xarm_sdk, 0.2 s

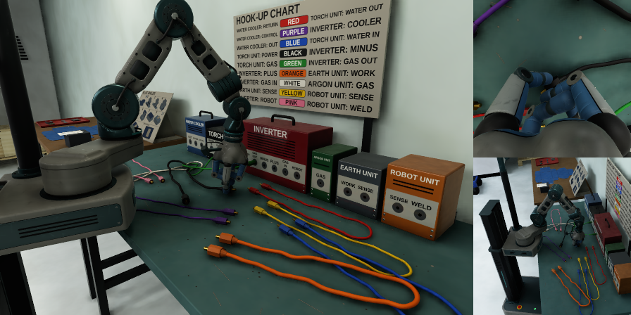R 462 113 22, -12 7 -99, 53 85 0, 18, tips 0 -12 156, -13 0 126, 0 25 161, 24 0 96. Base. Camera 138 -742 391, 37 88 -28, 92 -39 -2
arm.set_servo_cartesian([462.0, 113.4, 21.8, 180.0, -8.1, 148.2])
arm.set_gripper_position(93)
arm.move_thumb(0.0, -12.0, 155.5)
arm.move_index(-13.3, 0.0, 125.6)
arm.move_middle(0.0, 24.5, 160.7)
arm.move_ring(23.6, 0.0, 96.0)
base.move(0.0, 0.0, 0.0)

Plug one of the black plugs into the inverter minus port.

arm.set_servo_cartesian([468.6, 108.1, 18.7, 180.0, -8.1, 151.2])
arm.set_gripper_position(13)
arm.move_thumb(0.0, -4.7, 151.7)
arm.move_index(-14.0, 0.0, 124.0)
arm.move_middle(0.0, 10.5, 155.0)
arm.move_ring(23.4, 0.0, 98.3)
base.move(-0.1, 0.0, 0.0)
